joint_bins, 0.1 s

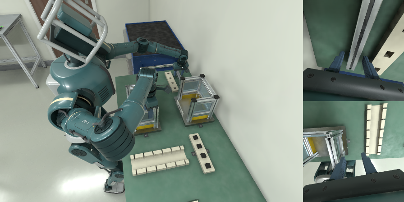R joints 129 40 -109 124 -61 81 57, 333 -126 255, -1 0 -100, 34 -94 0, 43. L joints 79 40 -95 44 79 -79 -72, 579 460 21, -4 24 -97, -98 -18 -1, 50. Torso joints 434. Base. Camera 336 -628 857, 2 69 -73, 100 -2 0

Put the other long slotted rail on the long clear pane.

128 128 128 128 128 128 128 99 128 128 128 128 128 128 128 23 128 128 128 128
